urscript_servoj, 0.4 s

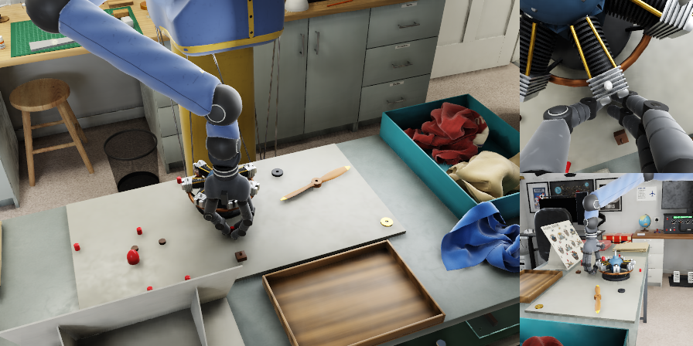R joints 99 35 -119 92 -64 6 83, 826 -239 35, 1 2 -100, 44 90 2, 5, tips 0 -14 177, 15 14 179, -15 12 178. Torso joints 731. Base. Camera 1808 -508 1014, -74 26 -62, 35 94 -1
servoj([1.7212, 0.6038, -2.0847, 1.5976, -1.1213, 0.1111, 1.4479])
rq_move(247)
set_thumb([0.000, -0.014, 0.177])
set_index([0.015, 0.014, 0.179])
set_middle([-0.015, 0.012, 0.178])
set_torso([0.731])
set_base([0.000, 0.000, 0.0000])

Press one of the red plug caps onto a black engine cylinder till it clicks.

servoj([1.7257, 0.6053, -2.0817, 1.6006, -1.1262, 0.1135, 1.4488])
rq_move(255)
set_thumb([0.000, -0.008, 0.175])
set_index([0.015, 0.009, 0.177])
set_middle([-0.015, 0.008, 0.177])
set_base([0.000, 0.000, -0.0001])
